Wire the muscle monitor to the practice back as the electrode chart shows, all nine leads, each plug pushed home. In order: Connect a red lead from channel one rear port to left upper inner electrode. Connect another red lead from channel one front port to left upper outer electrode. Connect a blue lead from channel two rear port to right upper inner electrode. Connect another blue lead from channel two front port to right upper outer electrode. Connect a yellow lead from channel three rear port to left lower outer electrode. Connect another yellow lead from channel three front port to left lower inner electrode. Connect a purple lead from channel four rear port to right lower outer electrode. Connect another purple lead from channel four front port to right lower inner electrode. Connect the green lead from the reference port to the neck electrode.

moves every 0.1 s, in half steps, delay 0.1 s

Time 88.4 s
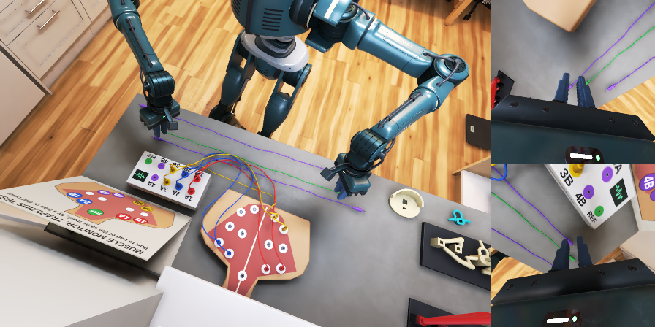C567 R438687356475596491434476429016e421617426 L583677301512596476495525597016e633617363

R492514519524488523500e528498471 L543520500506512467500
R493518517524488523500e530502471 L542526502505512464500
R493518515524488523500e534502468 L542526502505512464500
R494522513525488521500e536510470 L541530499505512464500
R494526511525488521500 L540534501505512464500
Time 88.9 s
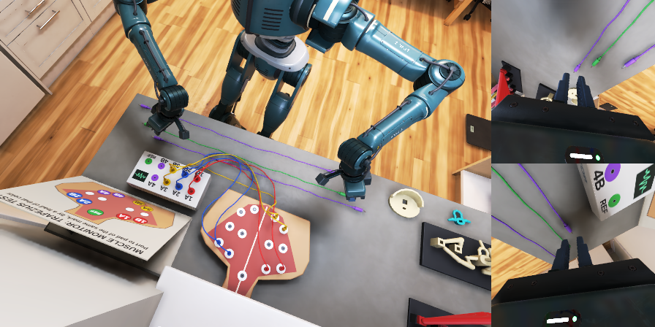C567 R436692361453588511449483416016e430618418 L596685301543587478516517597016e629619359

R494530511524486523500 L538540501506512467500
R496530509524486523500 L536544501506512467500
R499528508525488521500 L533546500504512466500
R499530506523490518500 L527548499503512470500
R499528504519490518500 L518546499505510474500
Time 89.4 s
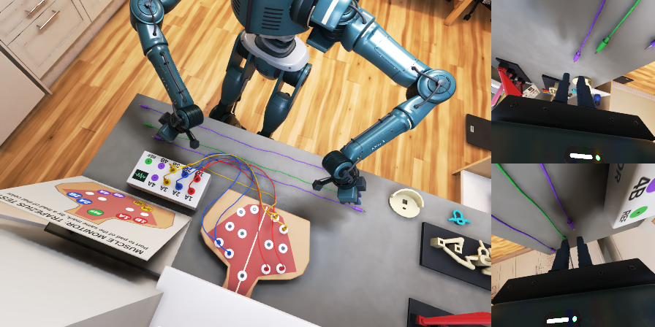C567 R435701363435573523461495408016e442626411 L605697301566571475530505595016e624623354

R500524502516492515500 L512542500504506480500e472512477
R500522500510494510500 L506536501500504488500e477508482
R500524500505496505500 L502532498499502494500e484512489
R500518500504498503500 L504528501
R500510500 L502516500
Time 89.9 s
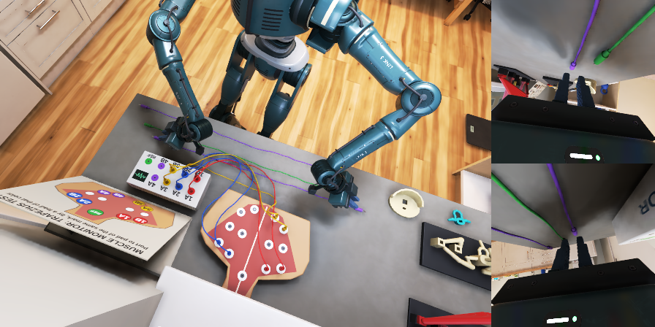C567 R435707364428564526466500406016e449632408 L607707301573564474534500594016e618627350

R500504500
hold
hold
hold
R479504504 L516506491
R462510507 L532512481
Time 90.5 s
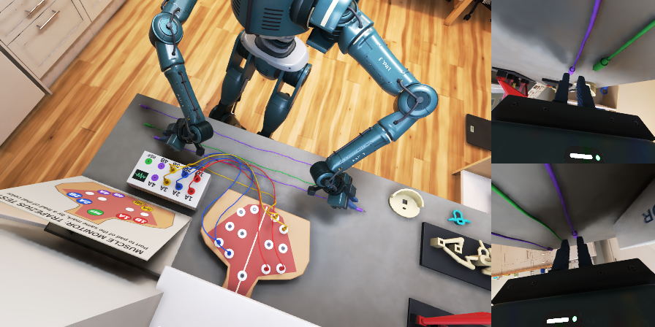C567 R435707364428564526466500406016e448633409 L608707301572564474534500594016e618627350

R466516506 L529516485
R481520505 L518520491
R493520503 L509520498
R498516500 L502516500
R500508498
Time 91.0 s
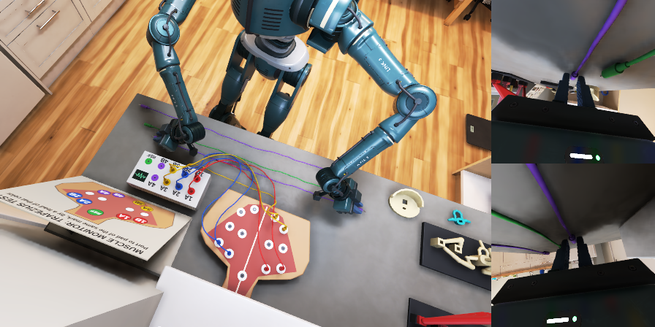C567 R428712365428564526466500406016e447636410 L613712298572564474534500594016e617628350

hold
hold
R502504500500500500485 L498504500502500500484
hold
L500504500
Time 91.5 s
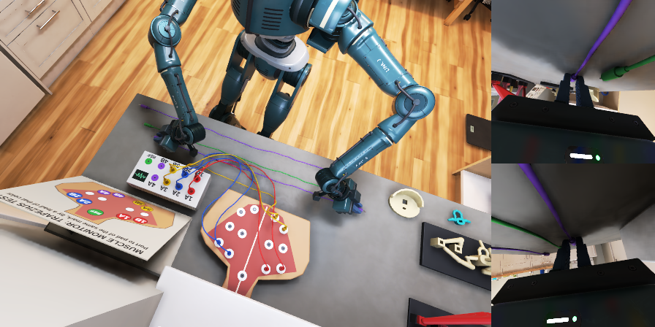C567 R428712365428564526466500406011e447636410 L613712298573564474534500594011e617629349

L500504500500500502500
hold
hold
R500484500495502495500e484476501 L496474501502498502500
R500466498490506490500e469458504 L490444500499496506500
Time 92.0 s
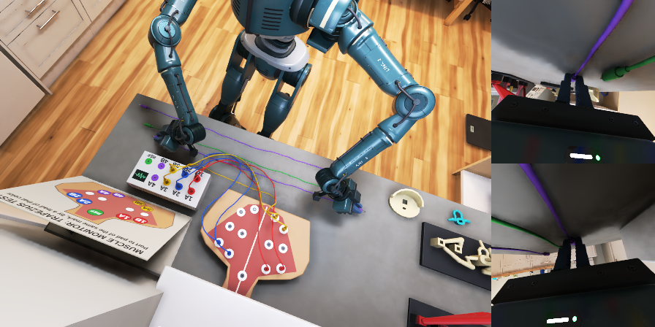C567 R428711365429565526466499406010e446634410 L613710298572564475533500594010e618628350

R498456498486510487500 L476424500495492515500
R499458496483512483500 L464420499494486523500
R499460492479514482500 L451426499493482527500
R500464490477514480500 L443436500491482529500
R500466488477514480500 L439446499491482529500
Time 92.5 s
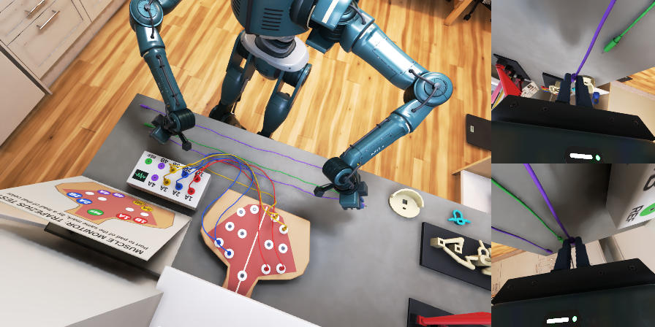C567 R428700363443579520454489412010e434623415 L602690298560577478520512597010e624621354

R503468486479514480500 L437454501493482529500
R503472484479514482500 L435462500493482529500
R503476482479514482500 L433468500492482531500
R502476480477514480500 L433472500492480531500
R502478480477514480500 L433474498491480529500
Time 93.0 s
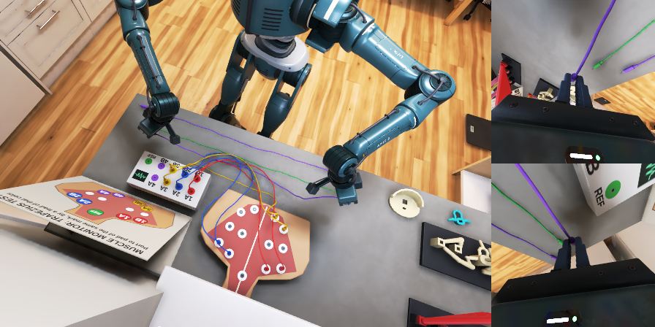C567 R429692358463592507439481423010e426619421 L582679298537591480494523597010e623620353

R502482478479514480500e480488519 L431478498491482529500
R502486476479514482500 L431482498490482531500
R503486474477514482500 L433484500490482531500
R503488474477514480500 L433484500492482531500
R503488474477514480500 L433486500492482531500e493494493
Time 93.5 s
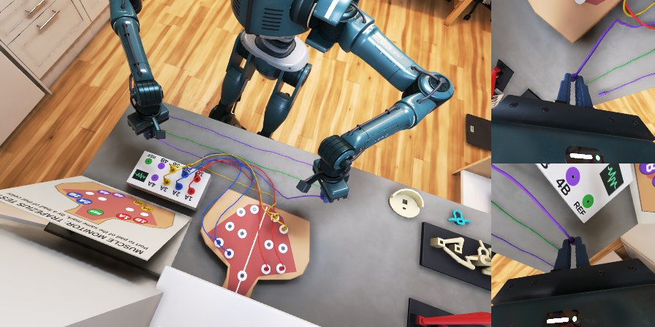C567 R430688352478597493427479435010e421618426 L565674298517596477473527593010e620619351

R503492472479514482500 L431490500490482531500e491492492
R505494470479514482500 L429492499490482531500
R505494470477514480500 L429492497492482531500
R506496469477514480500 L427494497492482531500
R506498469477514482500 L427496499490482531500
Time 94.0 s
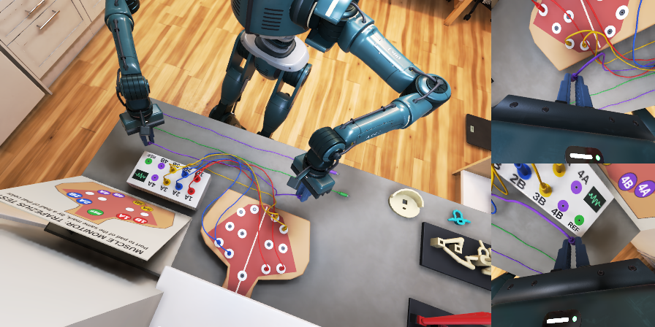C567 R431686343496596473414482452010e418621430 L544672297491595469448522582010e617619348

R506498467477514482500 L425500498490482531500
R506500467477514480500 L421502498490482531500
R505504464477514480500 L419506497491482529500
R506506465479514482500 L418512495491482529500
R507506463479514482500 L418522493491482529500
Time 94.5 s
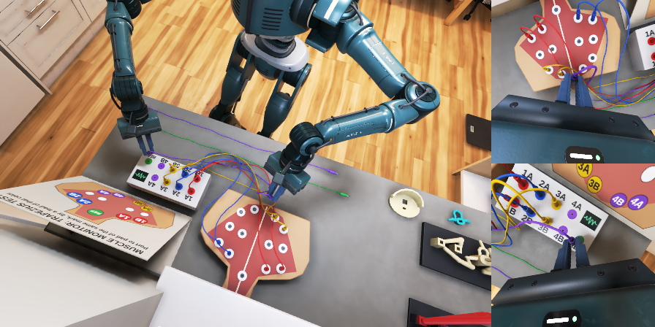C567 R433687334508588453406490467010e417628433 L522674296472586458429512570010e609622344

R507508461479512482500e504520501 L424532492493484529500
R506510465481512484500 L441546491493486525500e472524489
R508510469482510487500 L461554489494488521500e479526494
R507510473486508487500 L477554490496492513500e484526497
R504510476490506490500 L487552492497496508500e486520497
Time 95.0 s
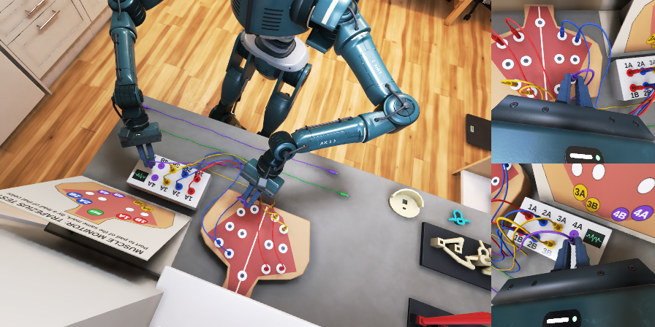C567 R435689325514579440403499476010e418633432 L510686294462578450421501562010e602629341

R504512478495504495500 L491544492497498504500e486516497
R506512479 L495534495e492518501
R503508486 L499520496e496512501
R501504494 L500508498e498502500
hold
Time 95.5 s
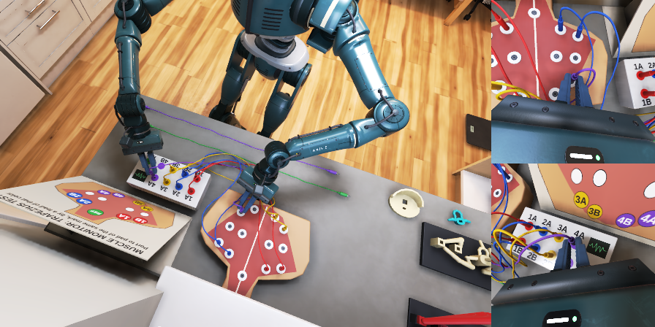C567 R435691321514577438402500478010e422636429 L508693293461577449421500561010e600632341

L500500500
hold
R500500500
hold
R500504500 L500504502
R500510500 L499510504
R500512500498500500500 L500512502
R500512500 L500514500
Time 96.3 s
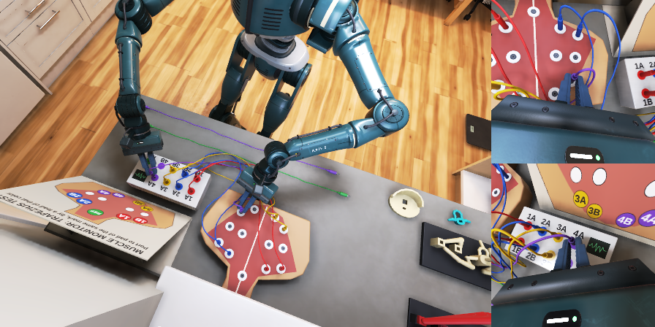C567 R435693321514577438402500478010e422637429 L508695293461577449421500561010e599633341

R498514502 L500514500
R500516500 L500514500
R500512500 L500510500
hold
hold
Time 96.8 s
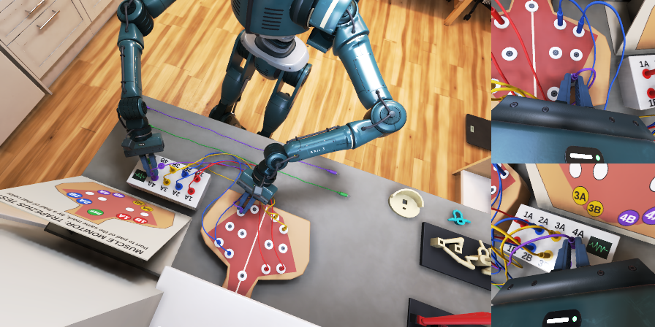C567 R435696321515576437402500478010e423638429 L508697293461576449421500561010e599634341

hold
R500512500 L500512500
R500520500 L500520500
R500524500 L500522500
R500526500 L500526500
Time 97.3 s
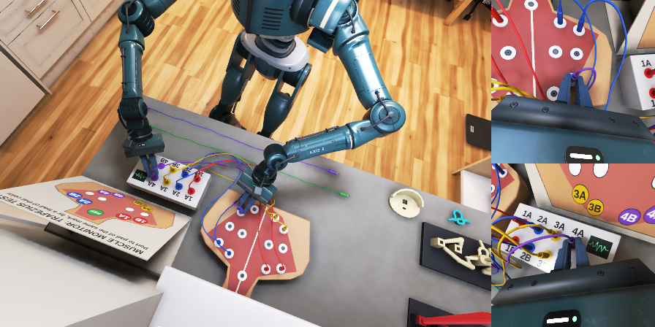C567 R435697321514576436402500478010e423640429 L508699293461576448421501561010e599635341

R500524500504500501500 L500524500
R500522500 L500522500
hold
L500520500
R500516502 L500514500
